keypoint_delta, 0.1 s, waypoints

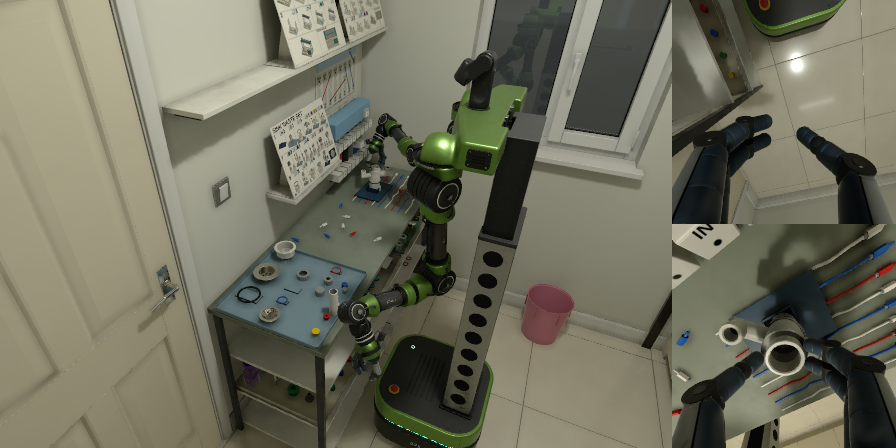R 207 1047 2097, 1 100 1, 79 -1 61, 43, tips 0 -31 145, 12 29 146, -12 30 147. L 100 1216 933, 0 100 0, 68 0 -73, 26, tips 0 22 146, 12 -21 146, -12 -21 146. Base. Camera 1980, 0 56 83, 100 0 0

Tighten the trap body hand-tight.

R500499500508498492487500502t500501500i500500500m500500500 L500500500498500504503500497i500500500m500500500 B500500500
